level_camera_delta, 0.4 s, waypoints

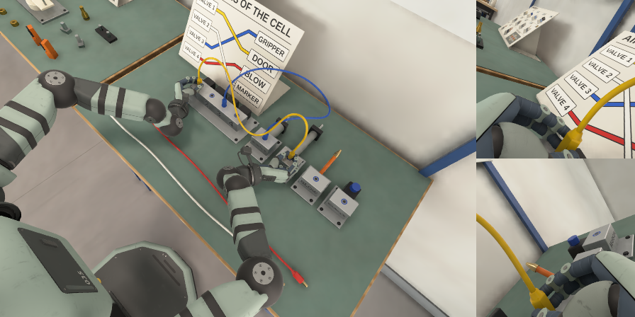R 202 667 351, 60 14 79, 80 1 -60, 11, tips 14 27 104, 21 51 105, 5 51 105, -8 37 46. L -91 669 623, 74 18 65, 67 -2 -75, 11, tips 13 -28 104, 20 -51 105, 5 -51 105, -8 -36 47. Base. Camera 738, 6 89 45, 100 -7 0

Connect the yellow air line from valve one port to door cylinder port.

R499507502499500500490t501530485i497485494m500487494r500500500 L502506500499500501490t502471486i497517493m499513494r500500500 B500500500
